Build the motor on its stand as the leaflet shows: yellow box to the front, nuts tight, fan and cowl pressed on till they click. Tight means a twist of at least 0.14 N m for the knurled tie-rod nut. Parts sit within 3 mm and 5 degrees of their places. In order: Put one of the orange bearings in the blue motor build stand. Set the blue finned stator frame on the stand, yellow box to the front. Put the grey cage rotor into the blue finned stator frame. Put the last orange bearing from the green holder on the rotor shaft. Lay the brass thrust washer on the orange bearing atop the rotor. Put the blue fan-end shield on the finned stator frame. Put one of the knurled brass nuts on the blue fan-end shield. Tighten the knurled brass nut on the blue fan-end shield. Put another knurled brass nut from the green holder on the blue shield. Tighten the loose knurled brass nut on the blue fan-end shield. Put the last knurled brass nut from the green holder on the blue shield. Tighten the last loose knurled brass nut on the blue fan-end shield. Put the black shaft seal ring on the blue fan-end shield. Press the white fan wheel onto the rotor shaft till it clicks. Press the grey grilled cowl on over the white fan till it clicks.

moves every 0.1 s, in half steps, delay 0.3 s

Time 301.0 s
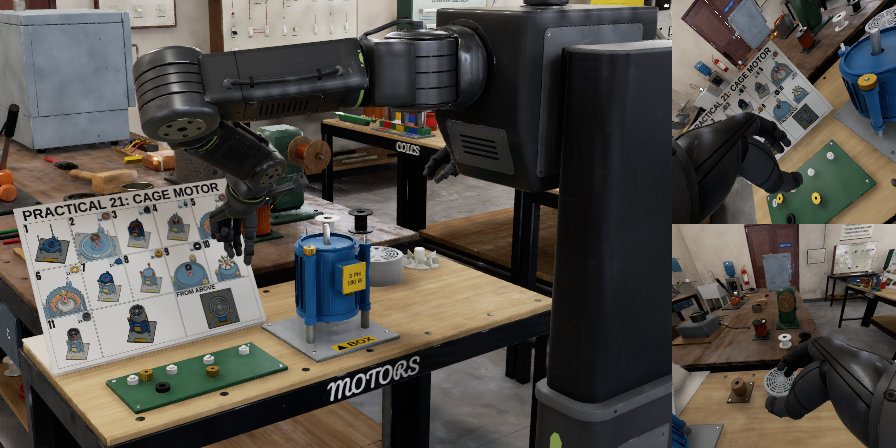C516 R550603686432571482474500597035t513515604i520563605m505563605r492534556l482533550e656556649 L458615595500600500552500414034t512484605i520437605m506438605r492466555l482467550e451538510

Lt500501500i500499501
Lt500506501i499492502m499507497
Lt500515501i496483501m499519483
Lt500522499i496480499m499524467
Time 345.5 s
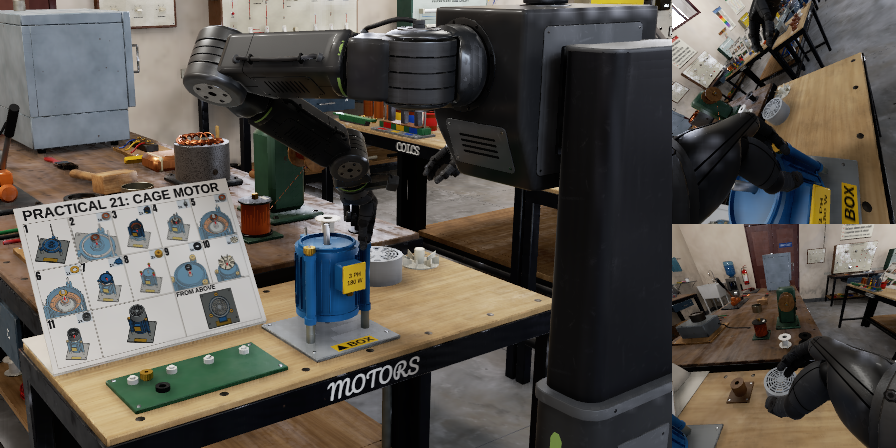C516 R550603687432571482474500597035t513515604i520563605m505563605r492534556l482533550e656555649 L512620631500600500475500403016t513484605i514446604m506464562r492467555l482467550e457535568

L484500518i497482501
L490502519i496479502
L496502517i496477502
L504502516i497476501
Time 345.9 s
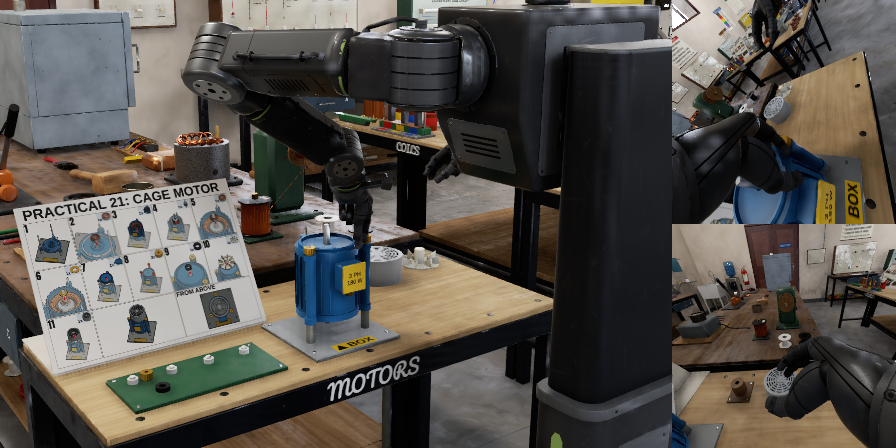C516 R550603686432571482474500597035t513515604i520563605m505563605r492534556l482533550e656555649 L509620632500600500475500403015t513484605i514448603m506464562r492467555l482467550e457534568

L509500510i499483500
L509498504i501503500
L510498498i502512501
L511498495i502512500
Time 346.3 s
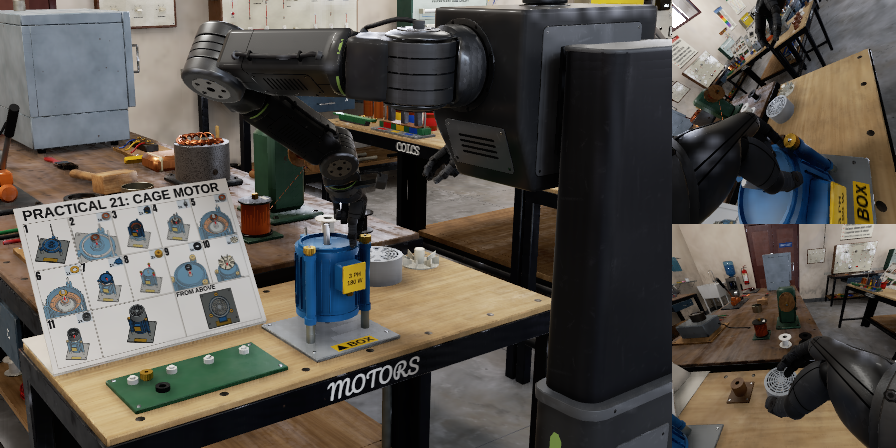C516 R550603687432571482474500597035t513515604i520563605m505563605r492534556l482533550e656555649 L508620636500600500476500403027t513484605i510426605m506464562r492467555l482467550e458534570

L511498493i501507500
L514500491i501505500e504496507
L515500486i501506500e503498505
L519498483i502507499e500500502
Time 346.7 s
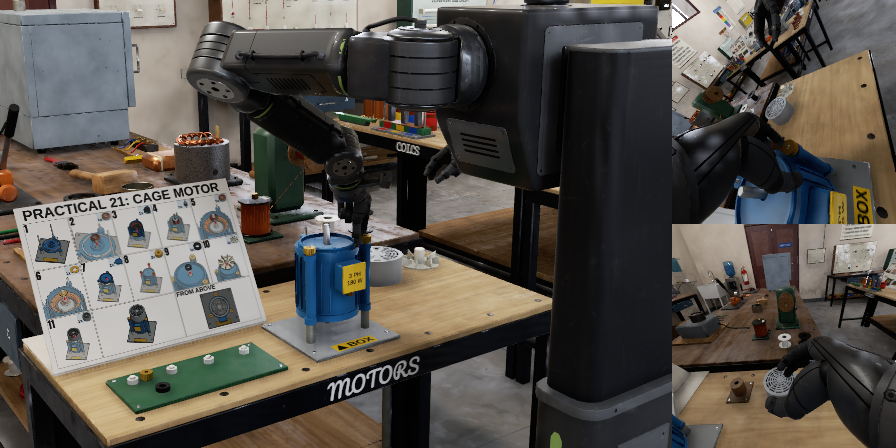C516 R550603687432571482474500597035t513515604i520563605m505563605r492534556l482533550e656555649 L510620636500600500476500403023t513484605i512433606m506464562r492467555l482467550e458534571

L516498480i502509499
L512498479i503511499
L506500480i502513499
L500500482i501514498
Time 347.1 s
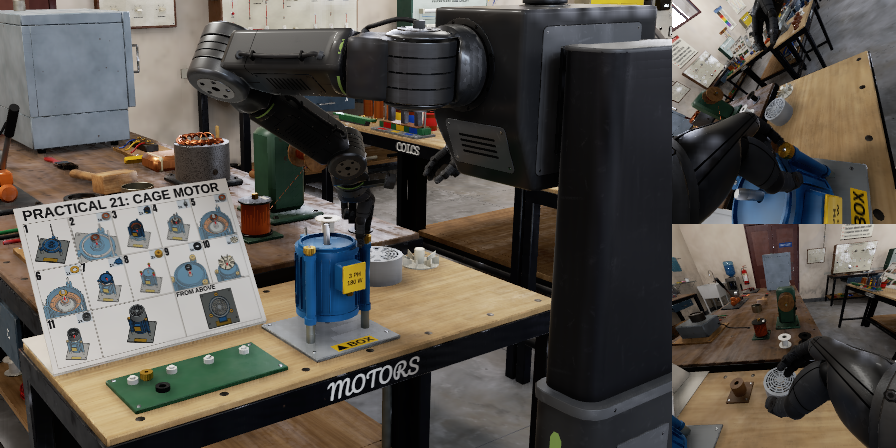C516 R550603687432571482474500597035t513515604i520563605m505563605r492534556l482533550e656555649 L512620635500600500476500403024t513484605i512431606m506464562r492467555l482467550e458535571

L494500485i500514498
L489500488
L486500493
L485500497i499501500
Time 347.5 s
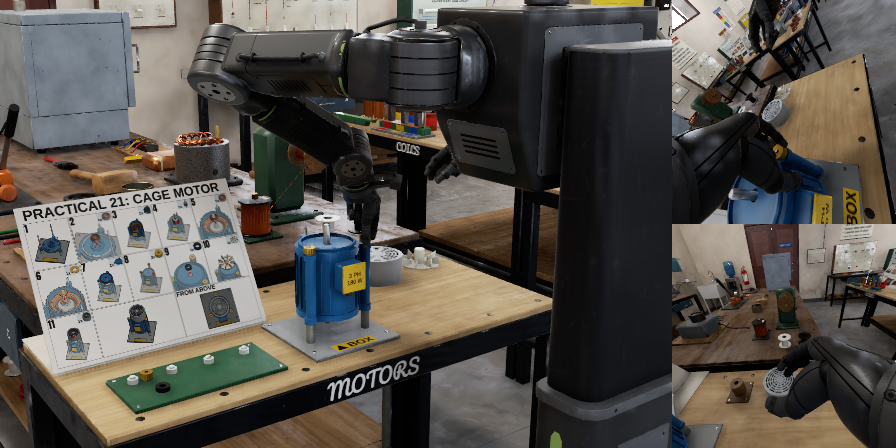C516 R550603687432571482474500597035t513515604i520563605m505563605r492534556l482533550e656555649 L514620633500600500475500403021t513484605i514438605m506464562r492467555l482467550e458535570

L484500502i498499500
L483500506i498495501
L481500508i498493501
L482500512i498490502
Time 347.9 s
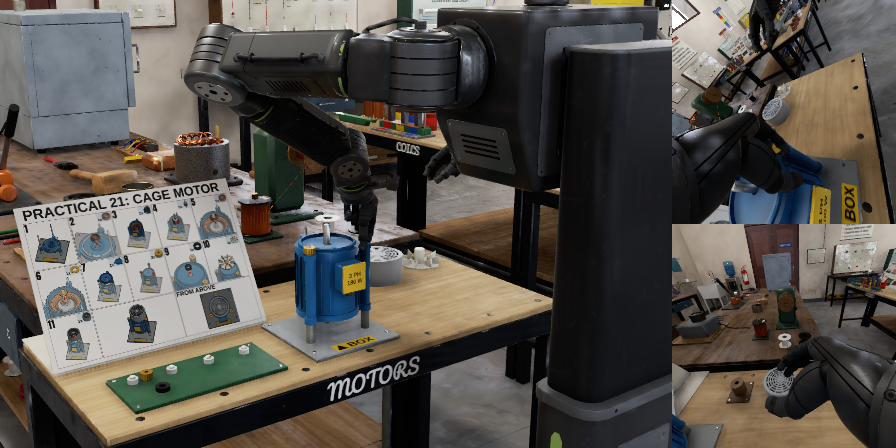C516 R550603687432571482474500597035t513515604i520563605m505563605r492534556l482533550e656555649 L512620632500600500475500403016t513484605i514447604m506464562r492467555l482467550e457535569

L485500514i497487502
L489500515i497484502
L493502516i497481503
L497502515i497479503
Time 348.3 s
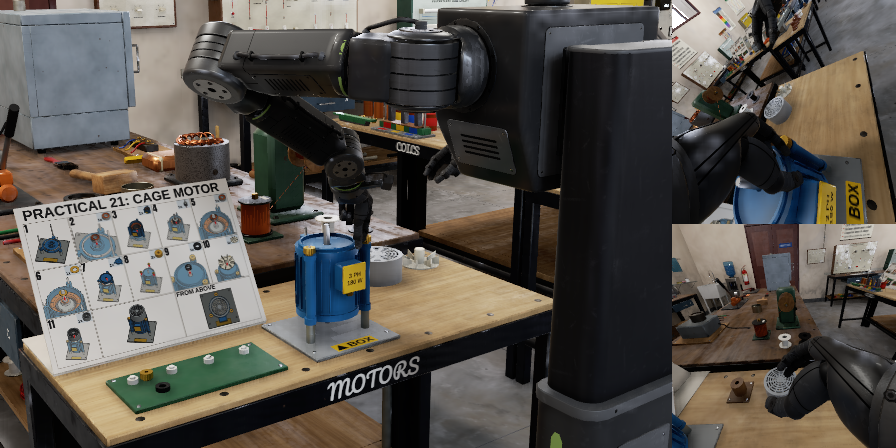C516 R550603686432571482474500597035t513515604i520563605m505563605r492534556l482533550e656555649 L510620633500600500475500403015t513484605i514449603m506464562r492467555l482467550e457534569

L503502514i497478502
L510502508
L513500503i500495500
L513498495i502507500
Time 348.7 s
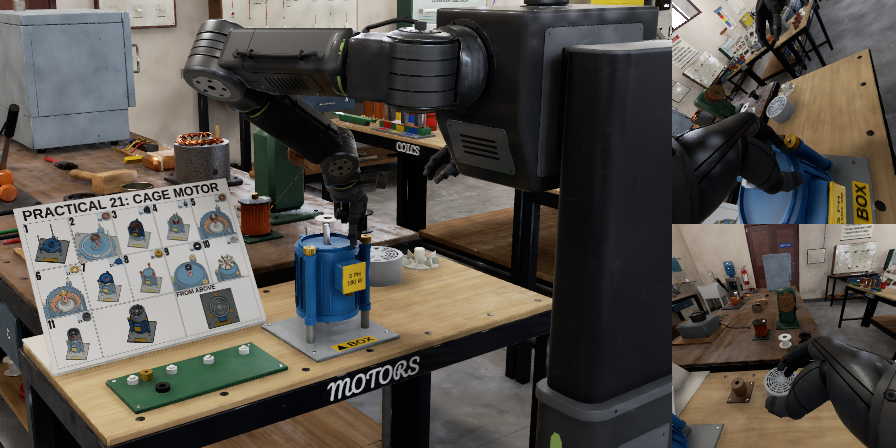C516 R549603687432571482474500597035t513515604i520563605m505563605r492534556l482533550e656556649 L508620635500600500476500403020t513484605i512439606m506464562r492467555l482467550e458533570

L512498491i502509500
L512498489i501507500
L510498491i501506500
hold
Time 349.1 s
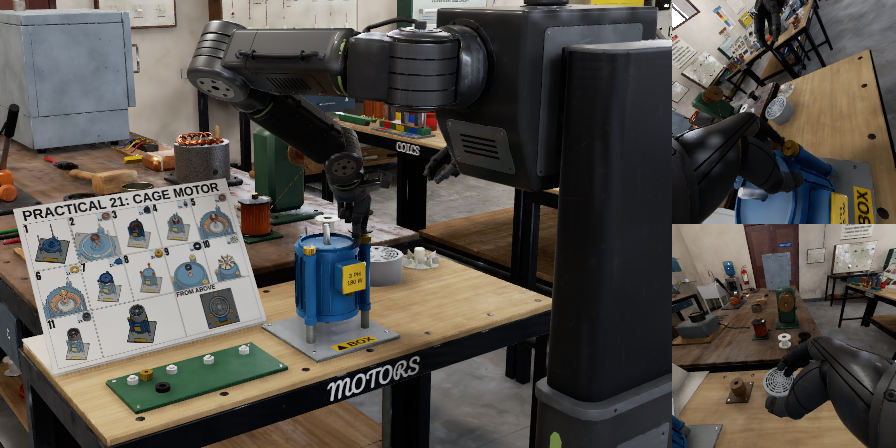C516 R550603687432571482474500597035t513515604i520563605m505563605r492534556l482533550e656555649 L510620636500600500476500403024t513484605i512432606m506464562r492467555l482467550e458534571

Li502509499
Li502510499
Li502510499
Li502511499
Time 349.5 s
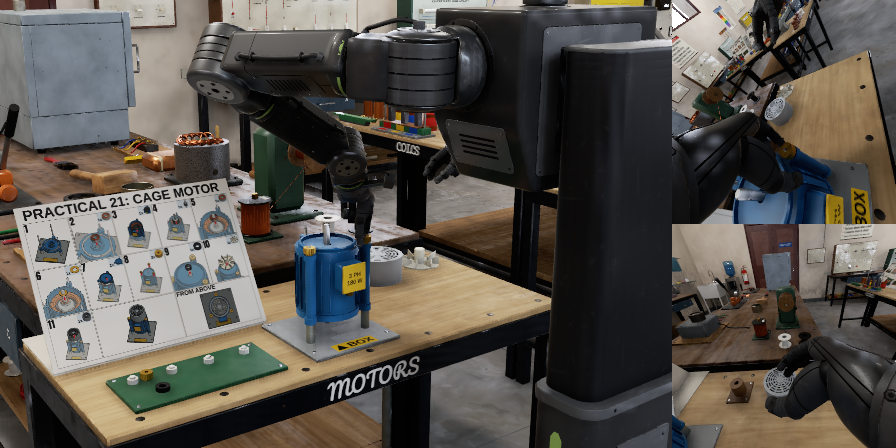C516 R550603687432571482474500597035t513515604i520563605m505563605r492534556l482533550e656555649 L511620636500600500476500403024t513484605i512432606m506464562r492467555l482467550e458535571

Li502512498
Li502513498
Li502514498
L501498498
L503494505500496498500i501515498
L506488509500488498500i501515498
L506482507500474500500i501514498
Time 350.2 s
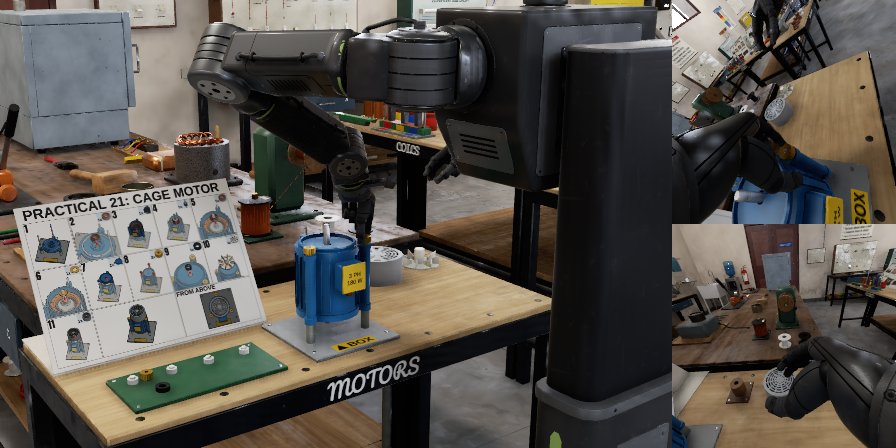C516 R550603687432571482474500597035t513515604i520563605m505563605r492534556l482533550e656555649 L512620636500600500476500403023t513484605i513433605m506464562r492467555l482467550e458535571

L502480501500462500500e503508505
L500482500500456500500i501508498e506512509
L499488502500454500500i500498500e507514511
L499494504500454500500i499491502e512516518
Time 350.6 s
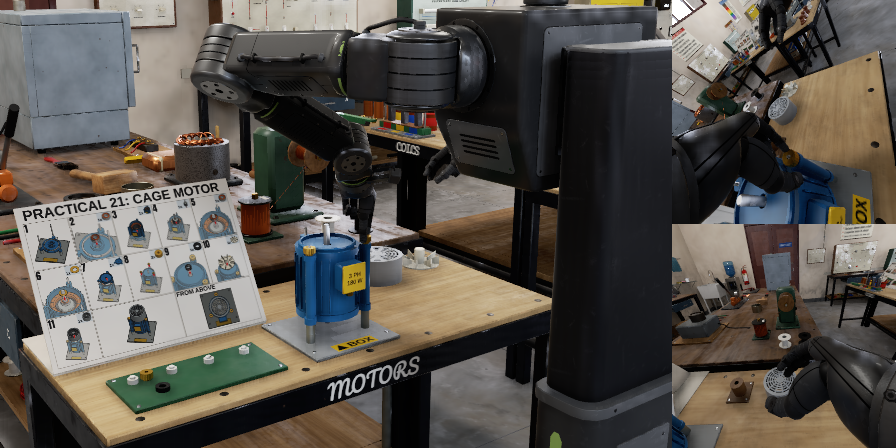C516 R550603687432571482474500597035t513515604i520563605m505563605r492534556l482533550e656555649 L512618638500600500488500401017t513484605i513446604m506464562r492467555l482467550e459535573

L501496504500454500500i499490502
L501496504500454502500
L501496504502454501500
L500496502500454502500
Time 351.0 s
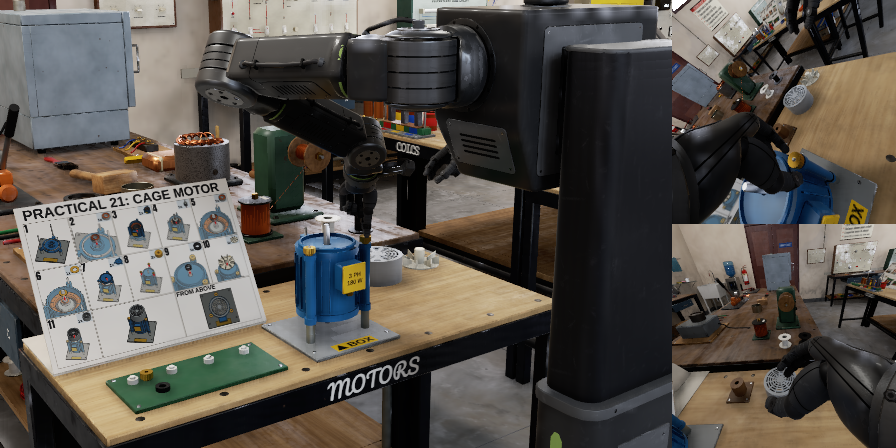C516 R550603687432571482474500597035t513515604i520563605m505563605r492534556l482533550e656555649 L512616639501600500515500401019t513484605i513440605m506464562r492467555l482467550e461538575

L499496502500462500500
L500498500
hold
hold
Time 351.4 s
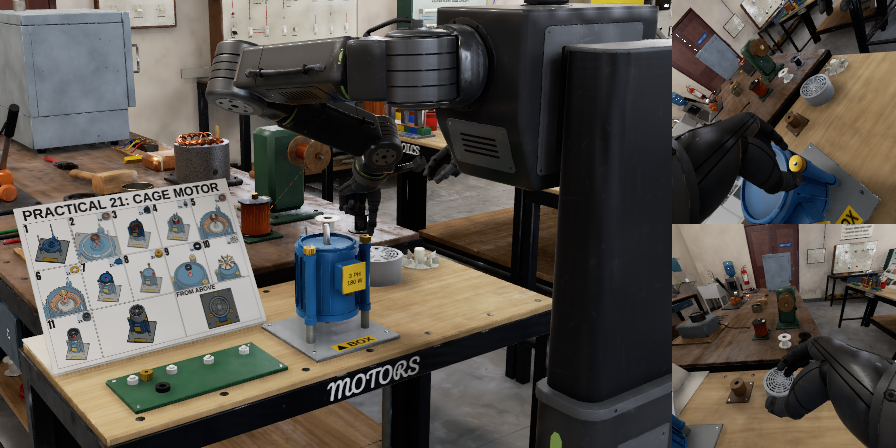C516 R550603687432571482474500597035t513515604i520563605m505563605r492534556l482533550e656555649 L512616640500600500540500408021t513484605i513438605m506464562r492467555l482467550e464541578

hold
Li500498500m500500501
Lt499506501i501492501m499499510
Lt499515501i503482501m498491527
Lt500522499i505481500m499467539
Lt500520498i505484498m500450530
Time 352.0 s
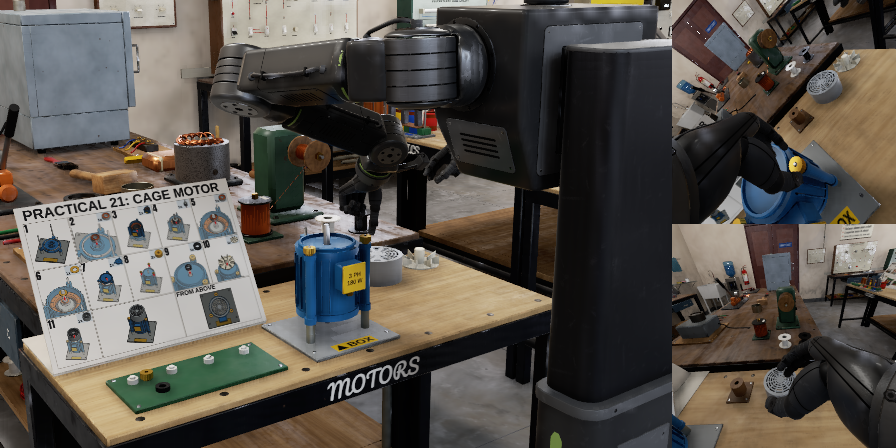C516 R550603687432571482474500597035t513515604i520563605m505563605r492534556l482533550e656555649 L512616640500600500543500410022t513485605i513437606m506464563r492467555l482467550e464542579

Li504490498m501463514
Lm501478501
Lm501491499
hold
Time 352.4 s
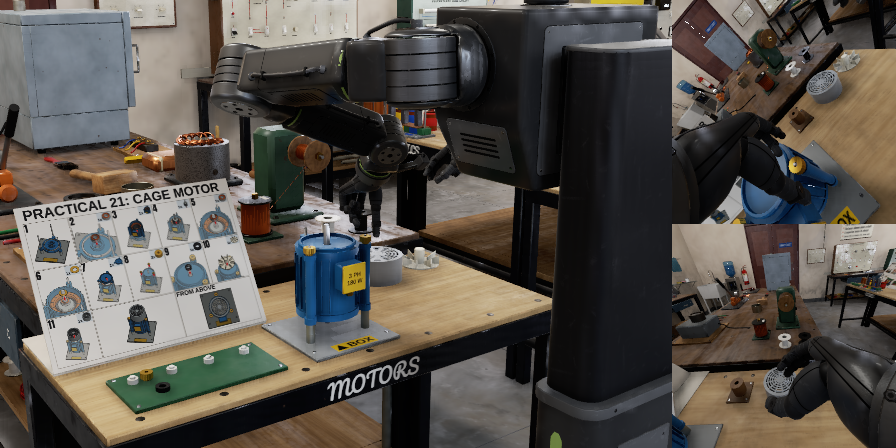C516 R550603687432571482474500597035t513515604i520563605m505563605r492534556l482533550e656555649 L512616640500600500543500410076t512508604i518414605m504424606r492467555l482467550e464542579

hold
Lt500491501i500505500m500506500
Lt500485501i500511500m500512500
Lt500485501i500510500m500512500
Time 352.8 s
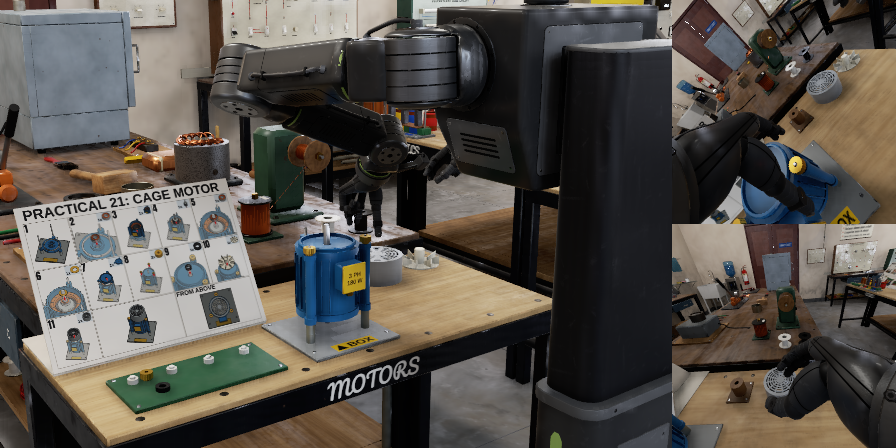C516 R550603687432571482474500597035t513515604i520563605m505563605r492534556l482533550e656555649 L512616640500600500543500410080t512510603i520412605m505411605r492467555l482467550e464542579

Lt500488500i501507499m500512500
Lt500487500i501508499m500512500
Lt500488500i500511500m500512500
Lt500495500i500512500m500510500
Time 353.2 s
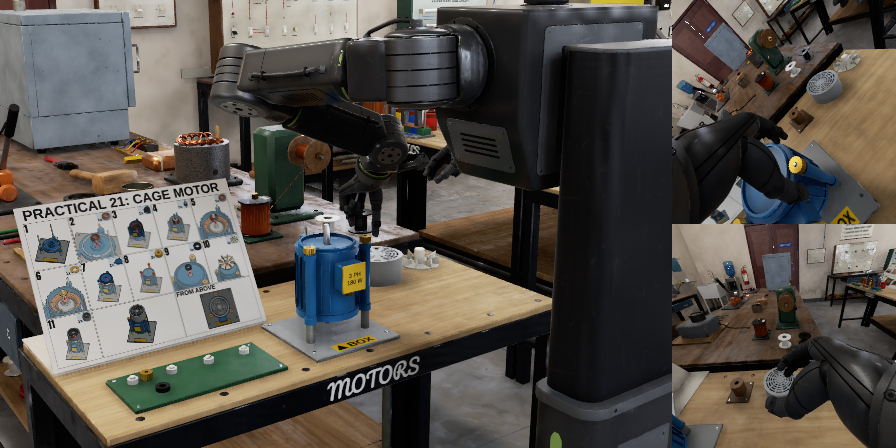C516 R550603687432571482474500597035t513515604i520563605m505563605r492534556l482533550e656555649 L512616640500600500543500410059t512495605i519424606m505423605r492467555l482467550e464542579

Lt500497500i500505500m500505500
Lt500501500i500502500m500501500
Lt501496499i500502499m500502499
Lt500499500i500502500m500501500
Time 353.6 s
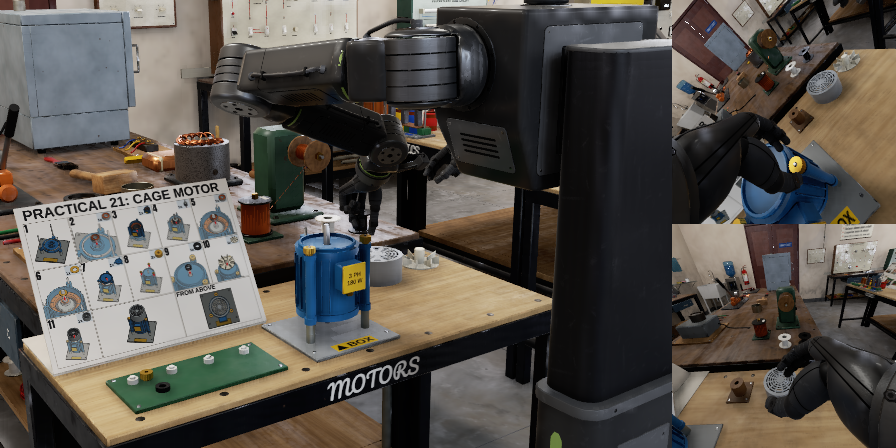C516 R550603687432571482474500597035t513515604i520563605m505563605r492534556l482533550e656555649 L512616640500600500543500410035t512484605i520437605m505437605r492467555l482467550e464542579

Lt500498500m500501500
Lt500493499i499504500m500504500r500499499l500500499
Lt500499500i500501500m500501500r500500501l501500500
Lt500502500r500500501l501500500
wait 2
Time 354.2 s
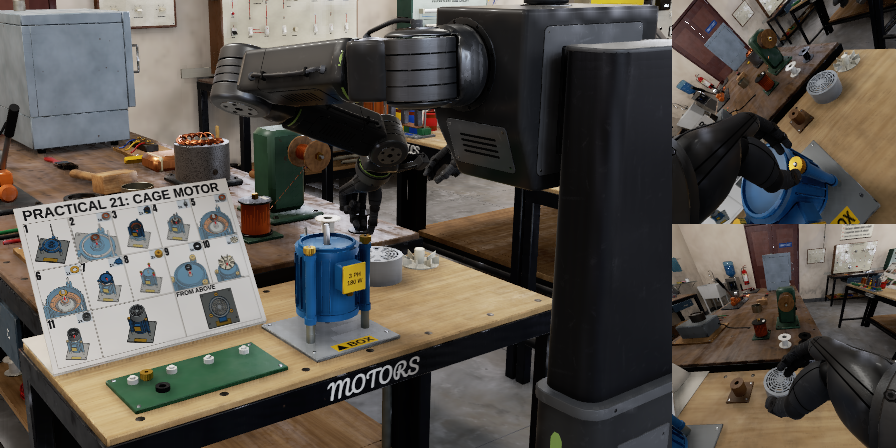C516 R550603687432571482474500597035t513515604i520563605m505563605r492534556l482533550e656555649 L512616640500600500543500410025t513479604i520441605m505441605r492466555l482467550e464542579

hold
L499500496
L499504496
L499510496
L500516498
L500518498
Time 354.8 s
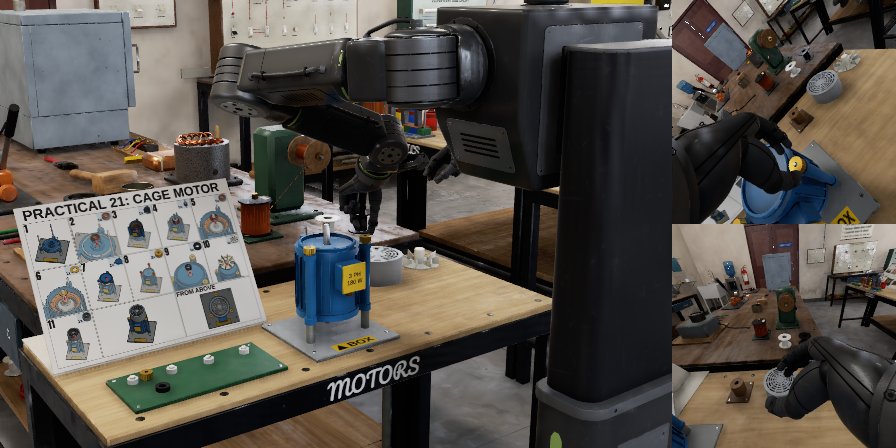C516 R550603687432571482474500597035t513515604i520563605m505563605r492534556l482533550e656555649 L512616640500600500543500410030t513482604i520440605m505440605r492466556l483467550e464542579

L500518498
L500514498e505506505
L500510498e505504505
L499506496e503500503
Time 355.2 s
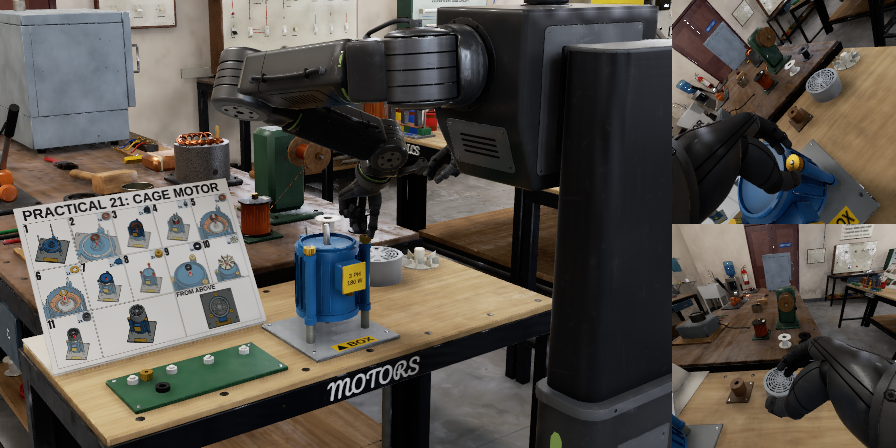C516 R550603687432571482474500597035t513515604i520563605m505563605r492534556l482533550e656555649 L512619640500600500543500410030t513482604i520440605m505440605r492466556l483467550e465544579

hold
hold
L500500498
hold
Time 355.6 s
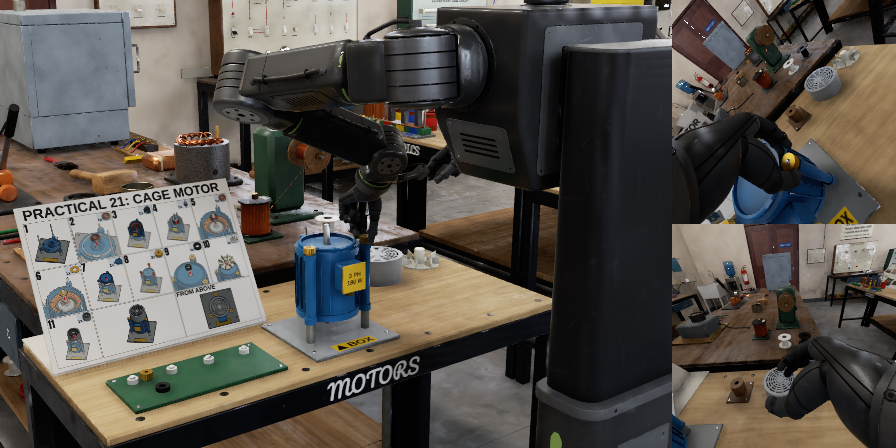C516 R550603687432571482474500597035t513515604i520563605m505563605r492534556l482533550e656555649 L512621640500600500543500410030t513482604i520440605m505440605r492466556l483467550e465544580

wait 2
Lt500499500i500502500m500501500
Lt500496500i500505500m500504500
hold
L499498496t500496500i500505500m500504500
Lt500497500i500505500m500504500
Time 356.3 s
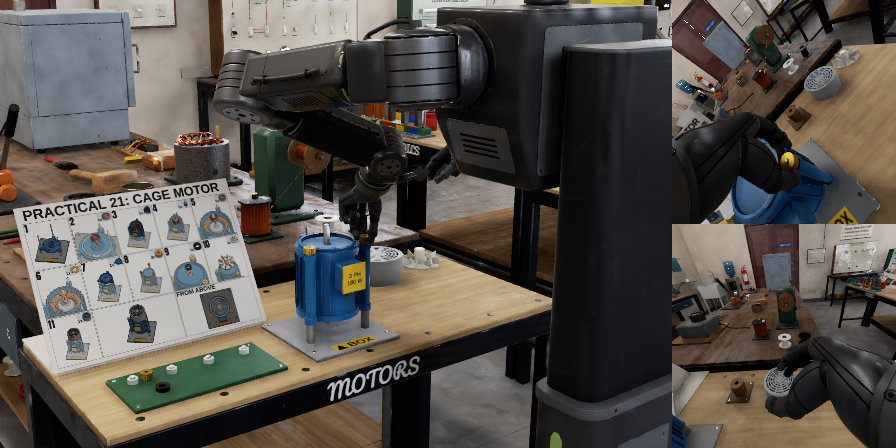C516 R550603687432571482474500597035t513515604i520563605m505563605r492534556l482533550e656555649 L512621640500600500543500410028t513482604i520441605m505441605r492466556l483467550e465544580

Lt500497500i500505500m500504500l499500500
Lt500502500i500505500m500504500
Li500505500m500504500
Li500501500m500505500
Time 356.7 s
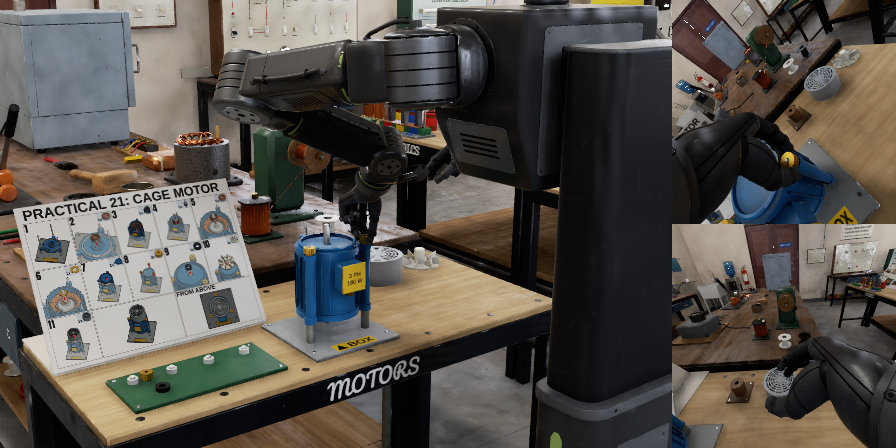C516 R550603687432571482474500597035t513515604i520563605m505563605r492534556l482533550e656555649 L512621640500600500543500410018t513478604i520447605m505446605r492466556l483467550e465544580

Lt500492499i499504499m500502499r500500499
Lt501484496i498507497m500505497r500500497l501500498
Lt502482495i498508496m500506496
Lm500507496r500500497l501500498
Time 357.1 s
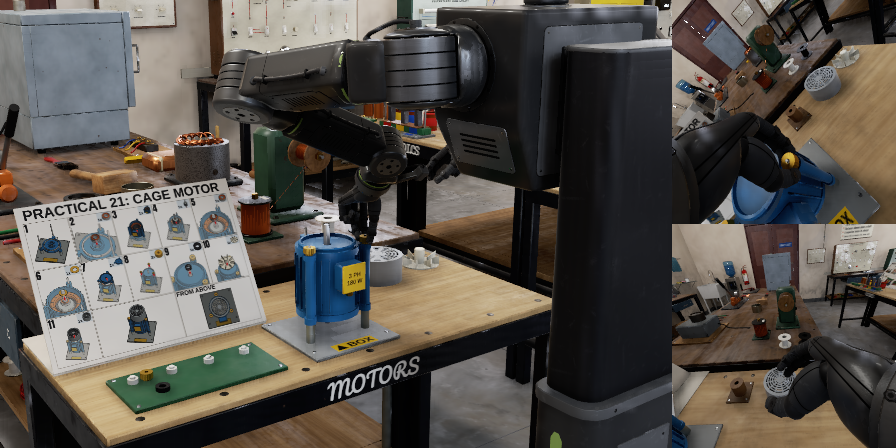C516 R550603687432571482474500597035t513515604i520563605m505563605r492534556l482533550e656555649 L512621640500600500543500410016t513479604i520450606m505449606r492466556l482467550e465544580

Lt501485496l500500498
Li499509497r500500498l500500498
L500498498502506500500t501484495r500500498l500500498
L500498498502518500500t502483495m499508497r500500498
L501498498502524501500r500500498l500499498
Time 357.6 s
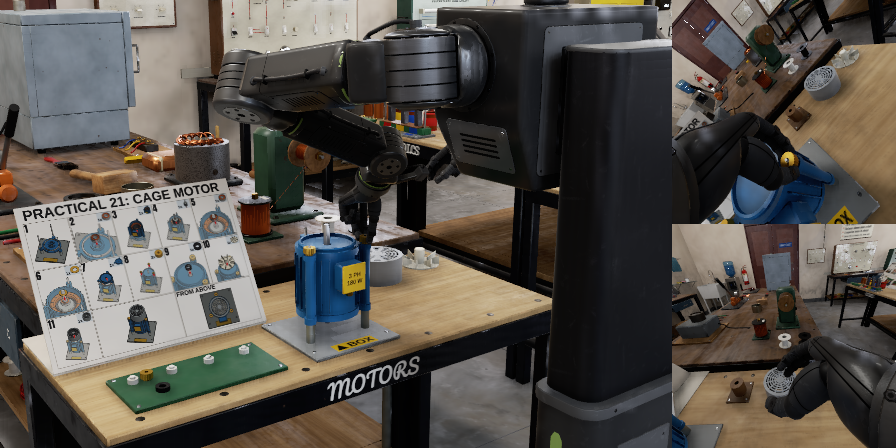C516 R550603687432571482474500597035t513515604i520563605m505563605r492534556l482533550e656555649 L512621640500600500543500410014t513477604i520451605m506449604r492466552l482467547e465544580

L501498498500520502500t501482494r500499498
L500498498500510500500l500499498
Lt501481494i497509497r500499499
L500498498m500508496l500499499
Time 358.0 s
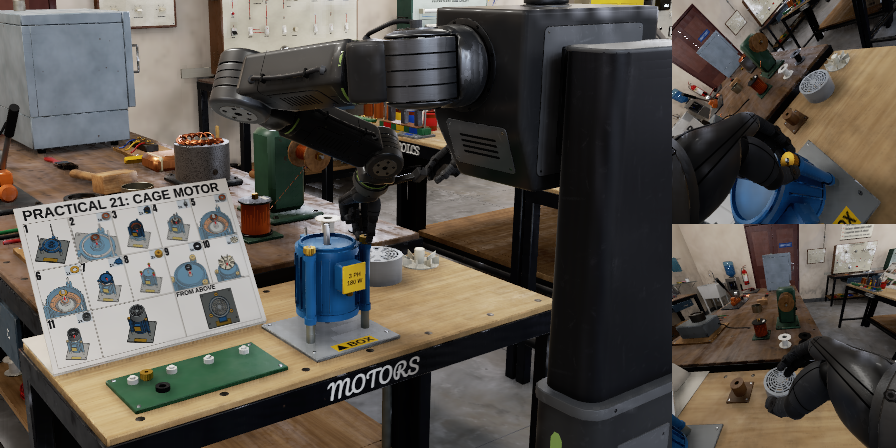C516 R550603687432571482474500597035t513515604i520563605m505563605r492534556l482533550e656555649 L512621640500600500534501406013t514476604i521451605m505449605r492466549l482466544e464544578

Lt500481493r499499499
Li498510496
Lt500483495i499508497m500507497
L500498498500502500500t500485495m500506497r500499499
L500498498500512500500
L500498498500524500500
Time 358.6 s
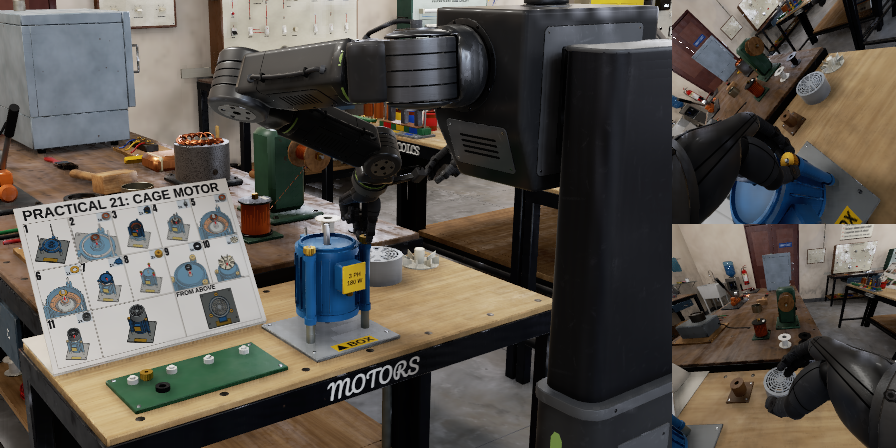C516 R550603687432571482474500597035t513515604i520563605m505563605r492534556l482533550e656555649 L512621640500600500532500405013t513476604i520451605m505449605r491465547l482465543e464543578

L499498496500524500500
Lt499482494m500507497
Lt498484495m500506498
Lt498483494m500507497
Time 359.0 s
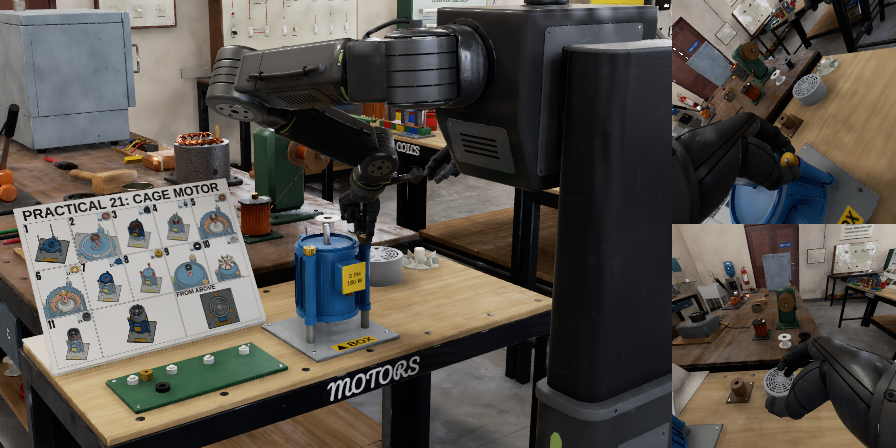C516 R550603687432571482474500597035t513515604i520563605m505563605r492534556l482533550e656555649 L512621640500600500523500403013t514476604i520451605m505449604r491464547l482465543e463542577

Lt498480493i498510496m499508496
Lt499478492i498511496m499509496
Lt498478492
hold
L500498498500506500500
L500500498500520500500e498486499
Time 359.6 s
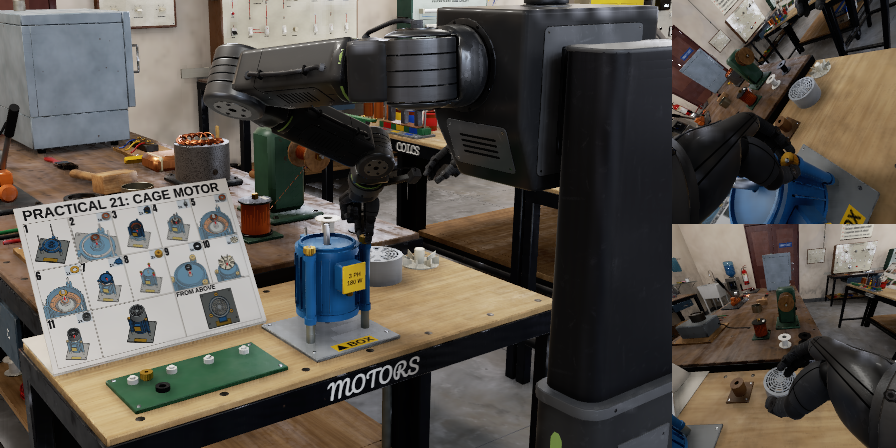C516 R550603687432571482474500597035t513515604i520563605m505563605r492534556l482533550e656555649 L513621640500600500521500402013t514476604i520451605m505449605r491464547l482465543e462542576

L500498498502526500500
L498498499502520500500
Lt499480492i498510496m500509496
Lt502480493m500510496
hold
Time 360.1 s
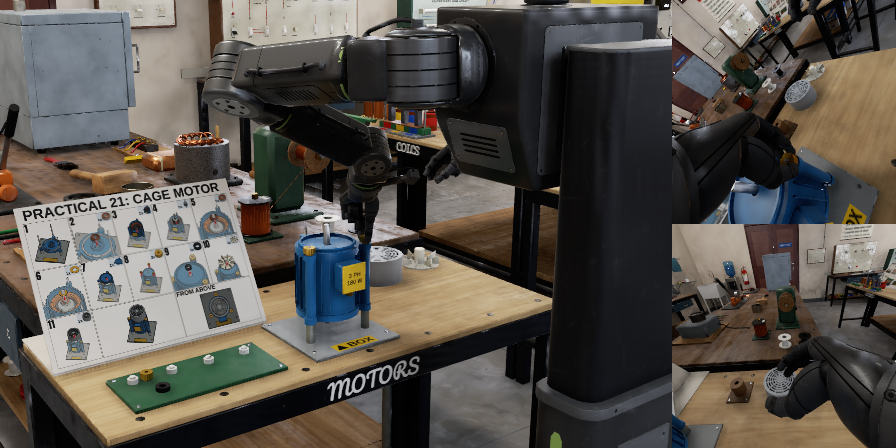C516 R550603687432571482474500597035t513515604i520563605m505563605r492534556l482533550e656555649 L513621640500600500511500401006t513472603i520455604m505451604r491464547l482465543e462540576

L496498499t501480492
Lt500479491
hold
L498500499500500500500
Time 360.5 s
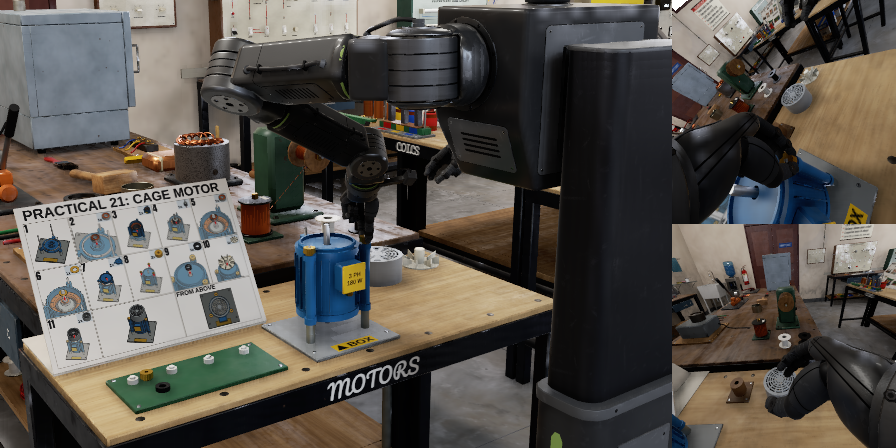C516 R550603687432571482474500597035t513515604i520563605m505563605r492534556l482533550e656555649 L513621640500600500508500400007t514472604i520456604m505451605r491464547l482465543e462540576

hold
Li497508497m499513494
hold
Lt500480492i497508497m500512494
L495500497t500490497i499504498m501506497
Lt500499500i501500500m501500500
Lt500501500i500499500m500499500
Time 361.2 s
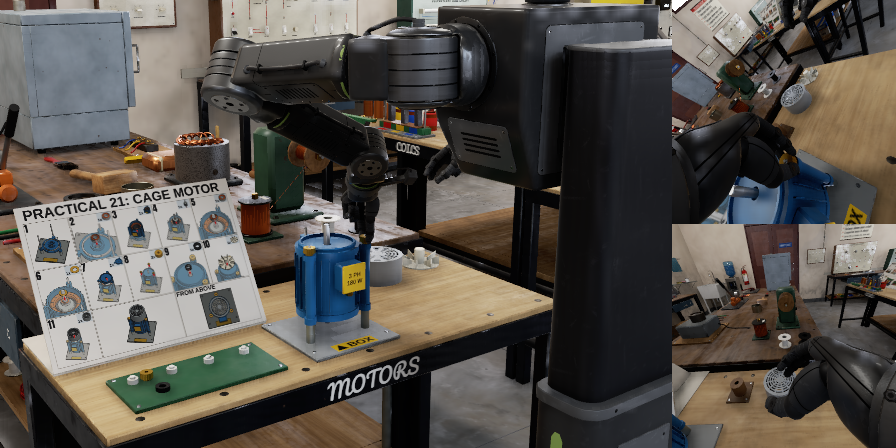C516 R550603687432571482474500597035t513515604i520563605m505563605r492534556l482533550e656555649 L513620640500600500508500400009t514474604i520454605m504449606r491464547l482465543e462540576

Lt500501500i500499500m500499500
Lt500501500i500498500m500498500
Lt500503500i500496500m500497500
Lt499509499i500487499m500492499r500501504l500502502
Lt498508499i499486499m501494499r500501503l501502503
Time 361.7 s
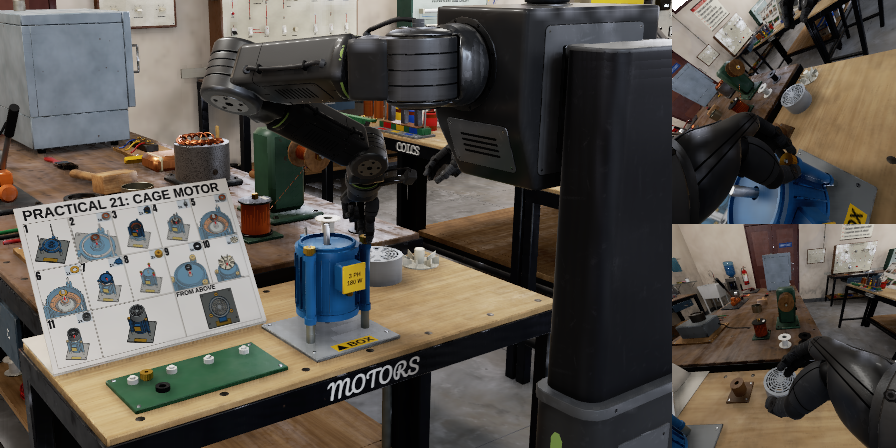C516 R550603687432571482474500597035t513515604i520563605m505563605r492534556l482533550e656555649 L513620640500600500508500400014t515476604i521453605m504447606r491464547l482465543e462540575

Lt498503500i498491500r500502506l500501505
Li499498501r500500503l500501504
Lt500498501r500500503
Lr500500502
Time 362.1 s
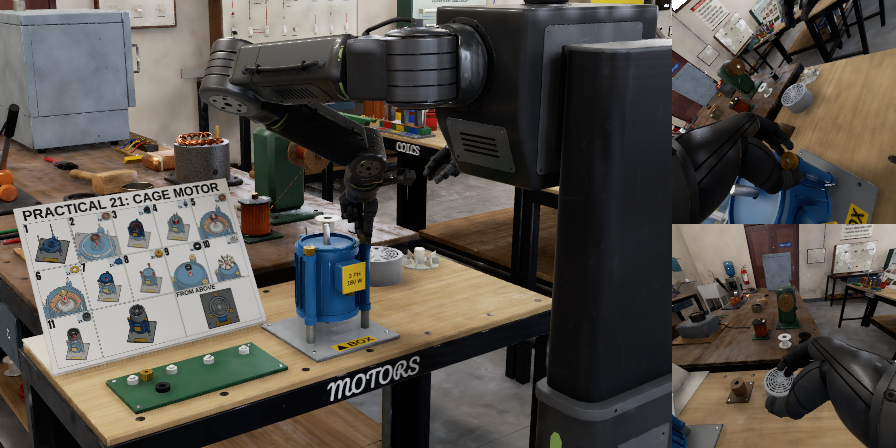C516 R550603687432571482474500597035t513515604i520563605m505563605r492534556l482533550e656555649 L512621640500600500508500400032t513484604i521439604m505440605r491465550l482467545e462540575

Lt500499500l500500501
Lr500500501
L500496498r500500501l500500501
L498490499
L498480499
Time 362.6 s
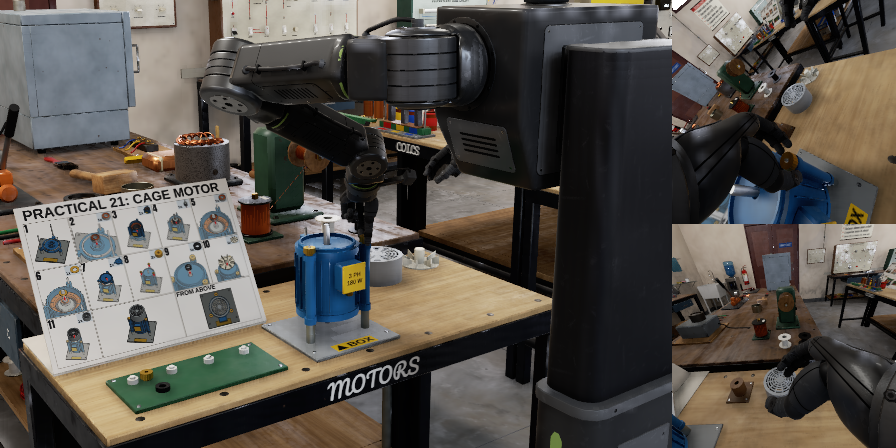C516 R550603687432571482474500597035t513515604i520563605m505563605r492534556l482533550e656555649 L513621640500600500508500400030t513482605i520439605m505439605r492466554l482467549e462540575

L498472499
L500474498
hold
hold
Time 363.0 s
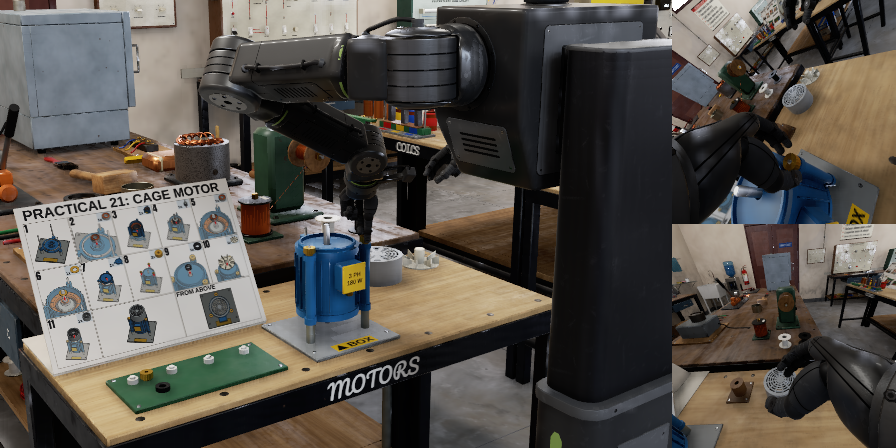C516 R550603687432571482474500597035t513515604i520563605m505563605r492534556l482533550e656555649 L512618640500600500508500400030t513482604i520439605m505439605r492466555l482467550e461538575

hold
hold
L483476488500494500500
L462458476500486500500
L430460457500476500500e464470443
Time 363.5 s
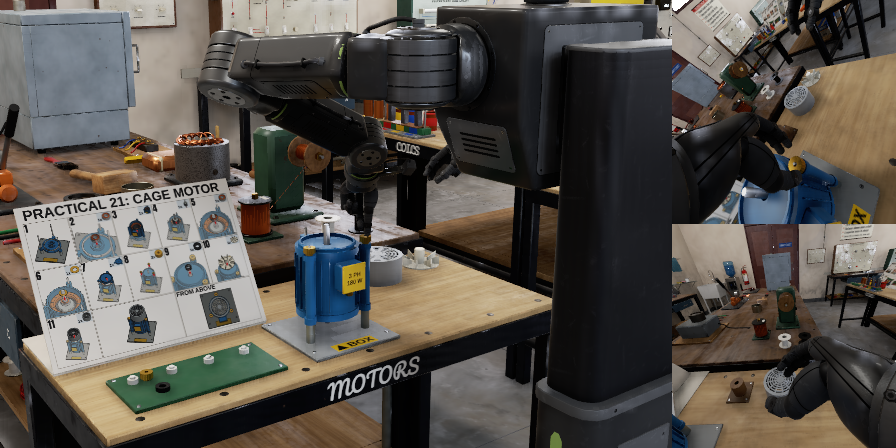C516 R550603687432571482474500597035t513515604i520563605m505563605r492534556l482533550e656555649 L512616640500600500508500400030t513482604i520439605m505439605r492466555l482467550e461537575

L406482442500468500500e458482426
L392500433500464500500e459492413
L386506432500462500500
L386506432500460500500
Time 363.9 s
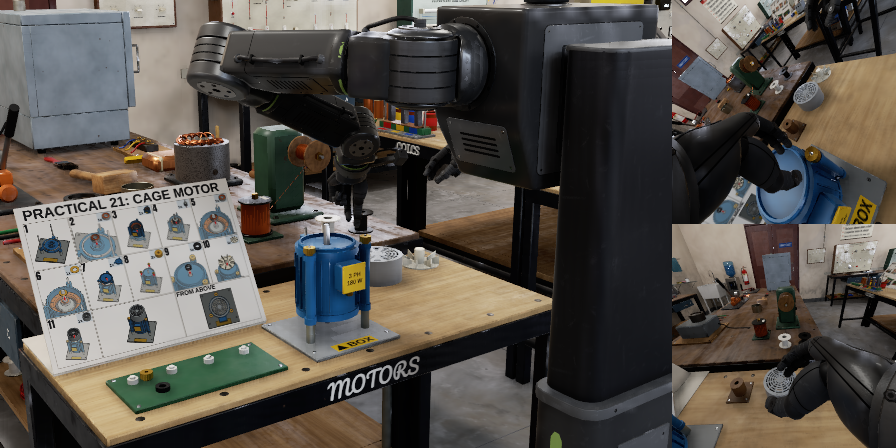C516 R550603687432571482474500597035t513515604i520563605m505563605r492534556l482533550e656555649 L503611635500600500520500402030t513482604i520439605m505439605r492466555l482467550e456533566

L386508432498460500500
L387508430499460502500e479500408
L388506432499460502500e484504403
L388506432500460502500e489512402
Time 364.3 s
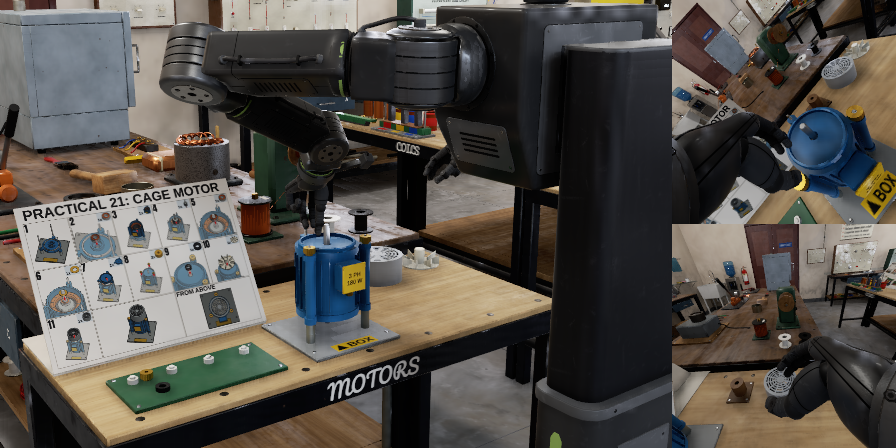C516 R550603687432571482474500597035t513515604i520563605m505563605r492534556l482533550e656555649 L484612623501600501541500409030t513482604i520439605m505439605r492466555l482467550e450534550

L388506432500460500500
L388506432500460500500
L388506432498460500500
L388506432498460500500
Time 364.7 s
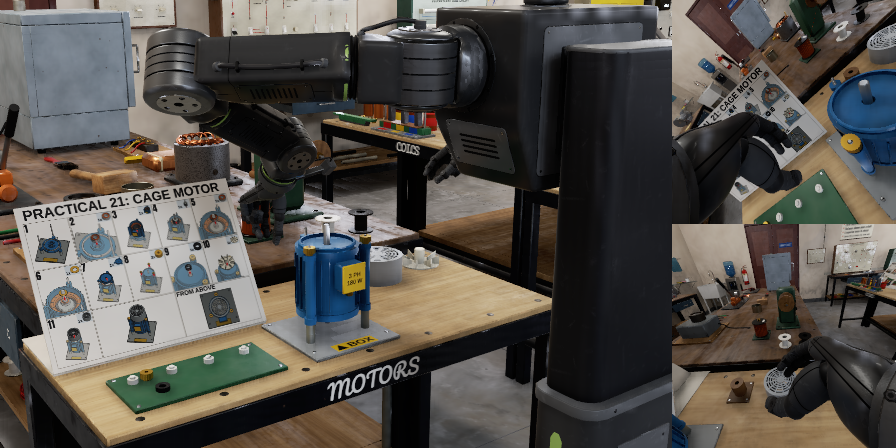C516 R550603687432571482474500597035t513515604i520563605m505563605r492534556l482533550e656555649 L465613612500600501561500421030t513482604i520439605m505439605r492466555l482467550e447535533

L388506432499460502500e507498443
L388506432500460502500e509496449
L395506436500462502500
L426504454500474502500
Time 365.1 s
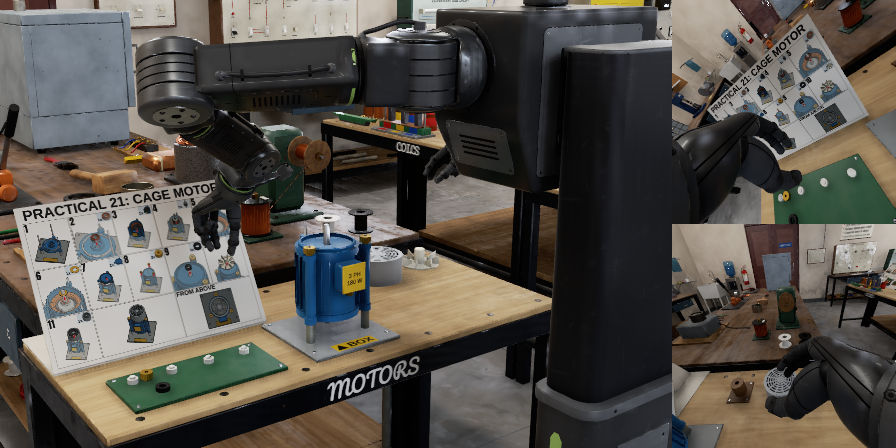C516 R550603687432571482474500597035t513515604i520563605m505563605r492534556l482533550e656555649 L445614601501600500578500437030t513482604i520439605m505439605r492466555l482467550e448536520

hold
hold
L500498498
hold
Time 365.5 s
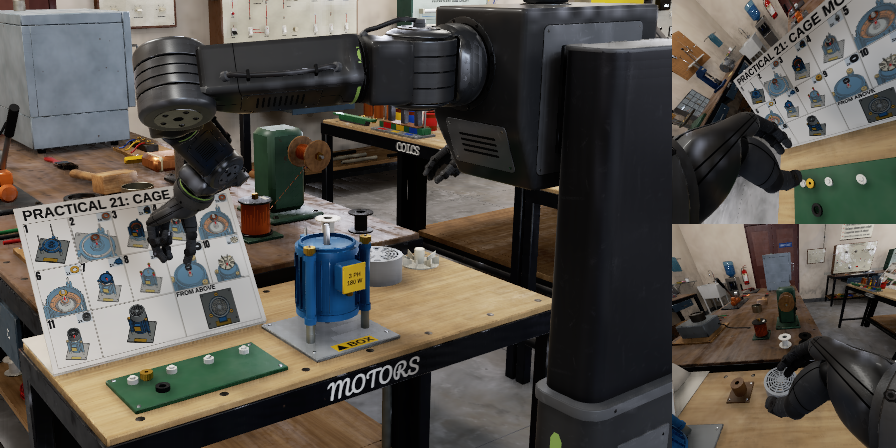C516 R550603686432571482474500597035t513515604i520563605m505563605r492534556l482533550e656555649 L431615593500600501587500451030t513482604i520439605m505439605r492466555l482467550e449536514

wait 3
L504498499
L504498501
hold
hold
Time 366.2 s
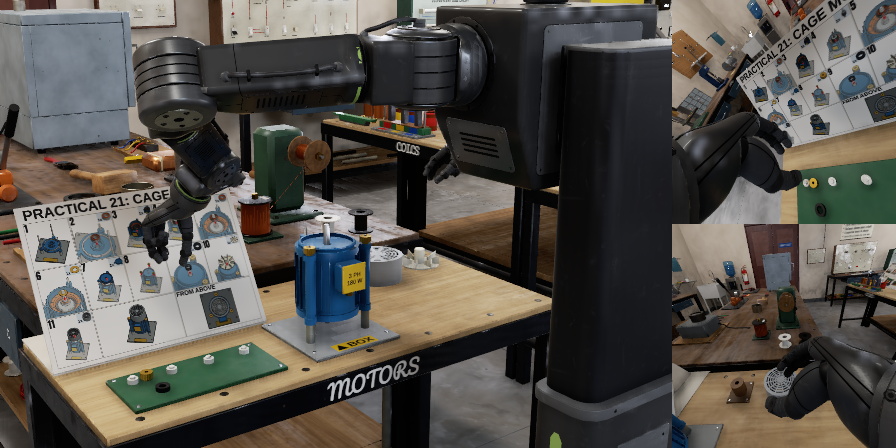C516 R550603687432571482474500597035t513515604i520563605m505563605r492534556l482533550e656555649 L431615593499600500588501452030t513482604i520439605m505439605r492466555l482467550e449536514

hold
hold
Lt499503501i499496501m500503499
Lt499512502i497487502m499514489
Lt500521500i497479500m499523473
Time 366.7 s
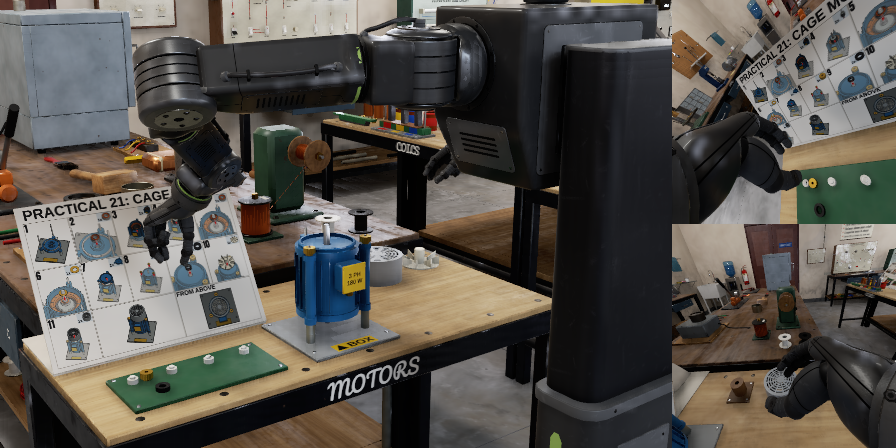C516 R550603687432571482474500597035t513515604i520563605m505563605r492534556l482533550e656555649 L431615593499600500588501452030t513482604i520439605m505439605r492466555l482467550e449536514

Lt501523498i496478497m500518465
Lt501517497i495485496m501508472
Lt500509498i496493498m501502488
Lm500501495
